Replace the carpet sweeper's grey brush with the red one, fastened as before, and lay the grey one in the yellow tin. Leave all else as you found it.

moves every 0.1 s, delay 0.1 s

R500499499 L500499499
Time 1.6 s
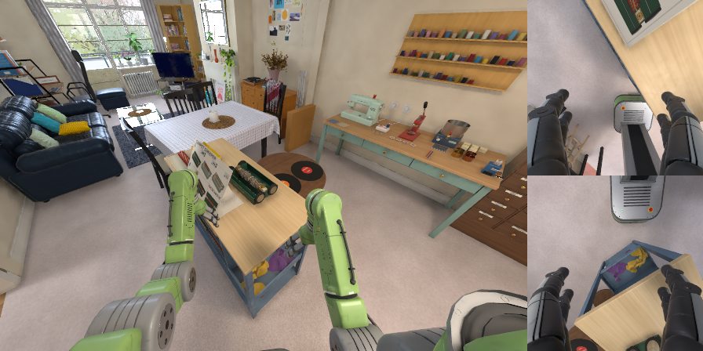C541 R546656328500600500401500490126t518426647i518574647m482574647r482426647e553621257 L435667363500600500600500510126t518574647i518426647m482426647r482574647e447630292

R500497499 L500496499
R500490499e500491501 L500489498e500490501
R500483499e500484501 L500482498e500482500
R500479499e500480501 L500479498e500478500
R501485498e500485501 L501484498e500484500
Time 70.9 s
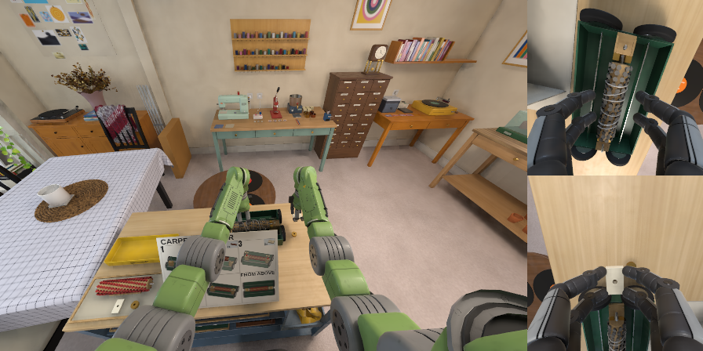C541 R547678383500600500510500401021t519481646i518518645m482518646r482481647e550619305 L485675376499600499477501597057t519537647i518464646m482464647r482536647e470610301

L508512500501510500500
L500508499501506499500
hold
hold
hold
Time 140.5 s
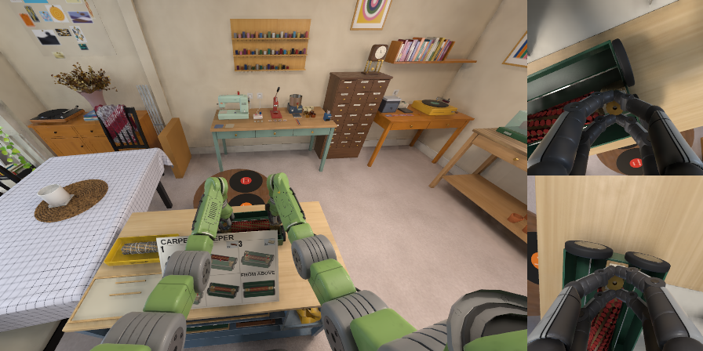C541 R520684379500600500504500400000t519495646i518505647m482506646r482495646e539619304 L459684373500600499418500557000t519502646i518494647m482497646r482505646e457622295

R500499498500558499500 L500499498500558500500t499488494i500521489m500519490r500480489
R500499498500558499500 L500499498500558500500t499487493i500522488m500520489r500478488e500490502
R500498498500559500500 L500499498501558500500i500522489m500519490r500479489
R500499498500559500500 L500499498500559500500t500488493i500521489m500518490r500480489
R501499498500559500500 L500499499500559500500t500485492i500524487m500521488r500476487
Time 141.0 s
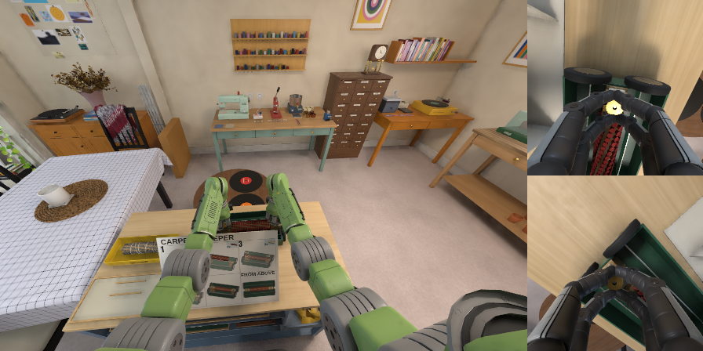C541 R520684379500600500416500445000t519495646i518506647m482506646r482496646e539621304 L459684373500600500507500600000t519503646i518493647m482498646r482505647e457619295

R501499498500558500500 L500499499500559500500t499488494i500520490m500517491r500481490
R501499498500558500500 L499499498501558500500i500521489m500518490r500479489
R501499498500559500500 L499499498501558500500t499485492i500524486m500521488r500477486
R501498497500559500500 L499499498500558500500t500488494i500519490m500516491r500481490
R501498497500559500500 L500499499500559500500
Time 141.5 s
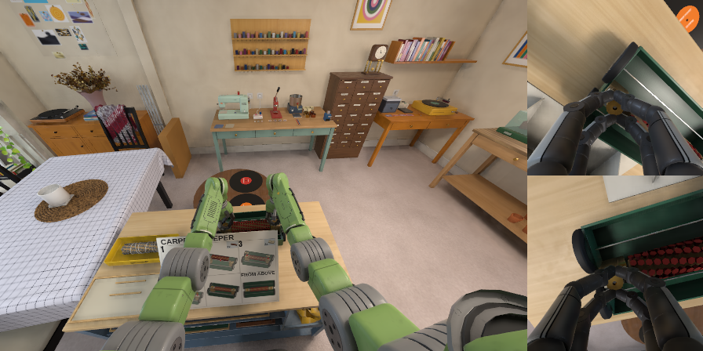C541 R519684379500600500406500534000t519496646i518506647m482506646r482496646e539623304 L459684373499600500584500554000t519503646i518493647m482498646r482505647e457616295

R500499497500558500500 L500498499500559500500i500520490m500516491
R500499497500558500500 L499498498500559500500r500480489
R500498497500558500500t499514492i500477487m500479488r500521488 L499497499501558500500t499489494i500519490m500515492r500481490
R500497497500559500500t499507495i500487492m500488493r500511493 L499496499501558500500t499496497i500511494m500506496r500490494
R499496497500550500500t499496499i500501498m500501499r500497499 L500495498500550500500t499506500i500499498m500494500r500501498
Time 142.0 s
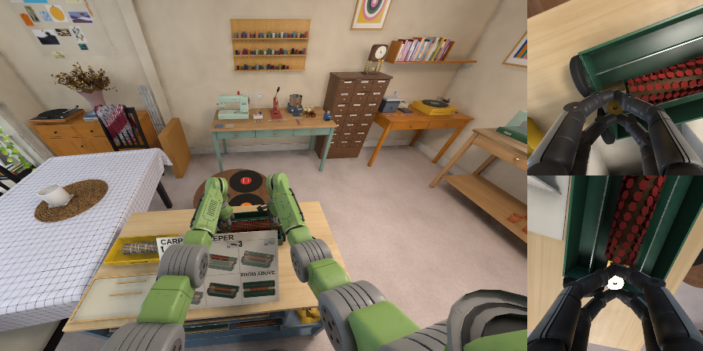C541 R519684379500600500491500600000t519495646i518505647m482505645r482497645e539624304 L459684373500600501585501447000t519504646i518493647m482497646r482507647e457613295

R499496498500529500500t500491500i500509500m500509501r500489501 L500496498500529500500t499510500i500493500m500489501r500507499
R500498498t500492501m500508501r500490501 Lm500490501
Rm500507501 L500500498
hold
R500499499501497500500m500501500 L500499499500497500500t501502501
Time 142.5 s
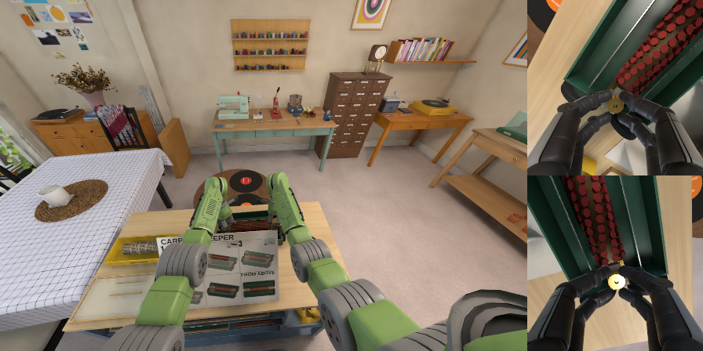C541 R519683379500600499517501599012t518486647i518514647m482514647r482486646e539624304 L459683373500600501569501427010t518513646i518487647m482486646r482514646e457612296

R501498499501479500500 L500498498500479500500i500499500
R501497499500458500500 L501498498500458500500
R501497499500445500500 L501498498500445500500
R500498499500442500500 L501498499500442500500
R501500498500441500500 L500499499500442500500
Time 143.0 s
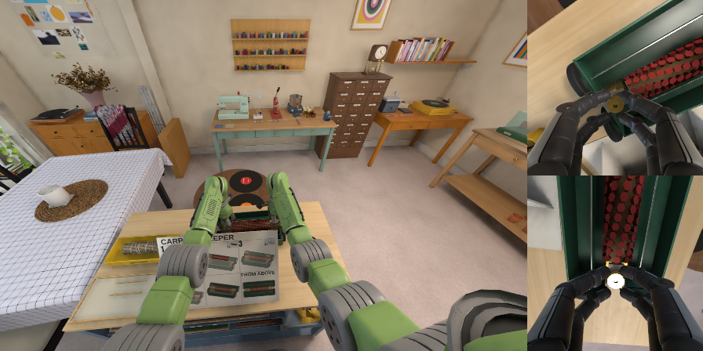C541 R519682379500600500459500591013t518486647i518514647m482514647r482486646e539624304 L459683373500600500598500478013t519515647i518486647m482486646r482514646e457614296

R500499499500442500500 L500499499500442500500t500499500
R500499499500442500500 L500499499500442500500
R500499499500442500500 L500498499501441500500
R501499499500441500500 L500499498500441500500
R501499499500442500500 L500499498500442500500
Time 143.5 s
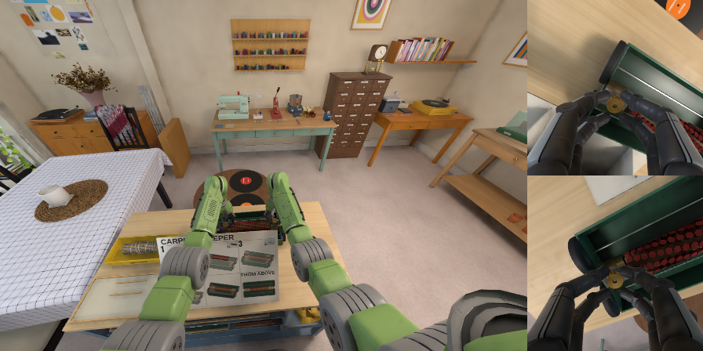C541 R520683379500600500400500501012t518486647i518514647m482514647r482486646e539622304 L459683373500600500561500579012t519514647i518486647m482486646r482514646e457617295

R500499498500442500500 L500499499500442500500
R500500498500442500500 L500499499500442501500
R500499499500441500500 L500499499500442500500
R501498499500441500500 L500498499500442500500
R500499498501442500500e500491502 L500499498500441500500
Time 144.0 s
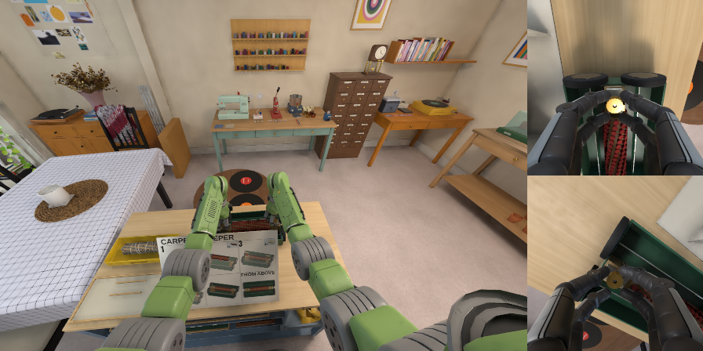C541 R520682379500600500448499415012t518486647i518514647m482514646r482486646e539620304 L459683373500600500464500593012t519514647i518486647m482486646r482514646e457620295

R500500498501442500500 L500499498500441500500
R500499498500441500500 L501500498500442500500
R500498498500441500500 L500499499500442500500
R500499499500442500500 L500499499500442500500
R501500499500442500500 L500499498500441500500
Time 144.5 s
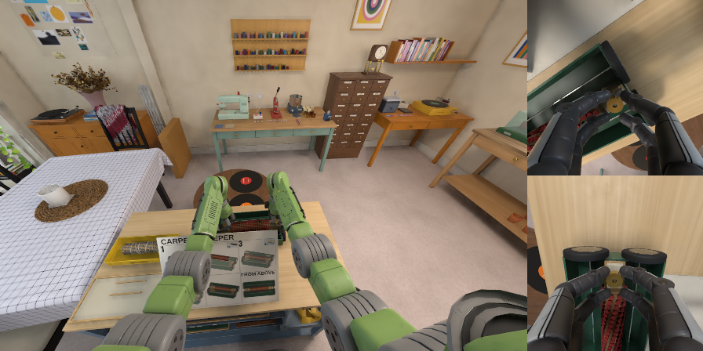C541 R520682380500600500537500407012t518486647i518514647m482514646r482486646e539616304 L459683374500600499404500527012t519514647i518486647m482486646r482514646e457622296

R501499499501442500500 L500500498500441500500
R500499498501442500500 L500499499500442500500
R500498498500441500500 L500498498500442500500
R500499498500441500500 L500499498500442500500
R501500498500442500500 L500501498500441500500
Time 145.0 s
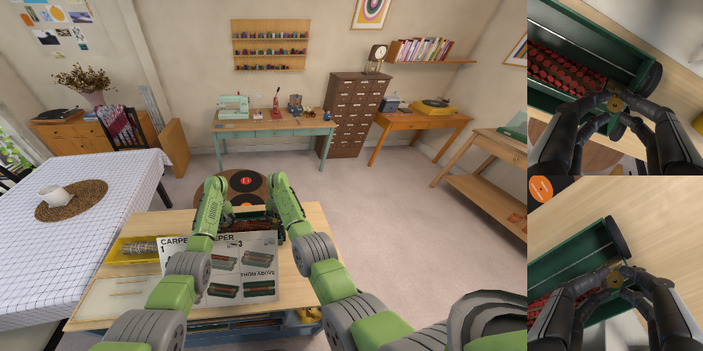C541 R520683380500600500600500495012t518486647i518514647m482514646r482486646e539614304 L459683373501600500435500424012t519514647i518486647m482486646r482514646e457624296

R500502498500442500500t500503500i500498500m500498500r500502500 L500502499500441500500t500497500i500503500m500502500r500498500
R501502498500442500500t500505500i500495500m500496500r500504500 L500503498500442500500t500494499i500504500m500505500r500495500
R500502498500444501500t500505500m500496500r500504500 L500503499501445500500t500494500i500505500
R501501498500462500500t500505500i500495500m500495500r500504500 L500501498501463500500t500495500i500505500m500505500r500495500
R500500499500484500500t500505500i500495500m500495500r500505500 L500500498500484500500t500495500i500499500m500505500r500495500
